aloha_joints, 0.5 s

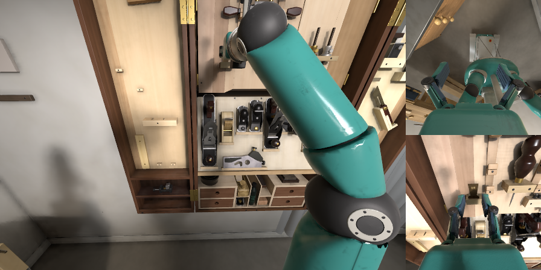R joints -22 -5 51 -84 63 -146, 403 -484 1598, 71 -71 0, -71 -71 1, 36. L joints -22 12 72 -19 104 18, 415 197 1230, 0 0 -100, 0 -100 0, 96. Torso joints 530. Camera 125 -67 1540, 63 -66 -42, -73 -69 0
[-0.382, 0.204, 1.249, -0.333, 1.812, 0.322, 1.00, -0.391, -0.079, 0.897, -1.465, 1.094, -2.553, 0.37, 0.530]

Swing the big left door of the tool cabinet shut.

[-0.382, 0.203, 1.251, -0.333, 1.810, 0.323, 1.00, -0.604, -0.103, 1.256, -1.643, 1.338, -2.214, 0.37, 0.530]
